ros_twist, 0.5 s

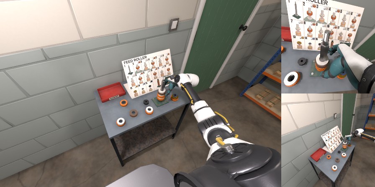R 549 -477 122, 14 40 -90, 94 -34 0, 74, tips 15 2 124, 24 91 126, 6 91 126, -10 40 66, -22 39 59. Base. Head -26 46. Camera 66 -42 753, 61 -30 -73, -45 -90 0

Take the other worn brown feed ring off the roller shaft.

twist: {linear: {x: 0.010, y: 0.027, z: -0.014}, angular: {x: 0.00, y: 0.00, z: 0.00}}
gripper: {position: 0.039}
thumb: {thumb_x: 0.000, thumb_y: 0.021, thumb_z: 0.002}
index: {index_x: 0.000, index_y: -0.033, index_z: 0.000}
middle: {middle_x: -0.001, middle_y: -0.037, middle_z: 0.001}
ring: {ring_x: 0.000, ring_y: 0.000, ring_z: 0.000}
little: {little_x: 0.000, little_y: 0.000, little_z: 0.000}
cmd_vel: {linear: {x: 0.000, y: 0.000}, angular: {z: 0.000}}
head: {pan: 0.00, tilt: 0.00}
